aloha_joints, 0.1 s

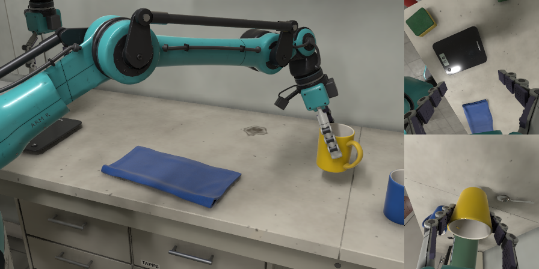R joints -13 67 100 -20 74 53, 848 -68 108, 34 -25 -91, 59 80 0, 77. L joints 51 1 117 0 90 -105, 282 487 208, 0 0 -100, 81 59 0, 116. Torso joints 196. Camera 189 -809 582, 36 83 -43, 92 -40 -1
[0.895, 0.014, 2.050, 0.005, 1.567, -1.835, 1.00, -0.234, 1.177, 1.742, -0.343, 1.293, 0.918, 0.67, 0.196]

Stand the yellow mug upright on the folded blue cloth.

[0.897, 0.012, 2.050, 0.006, 1.567, -1.837, 1.00, -0.254, 1.101, 1.813, -0.349, 1.298, 0.938, 0.58, 0.196]
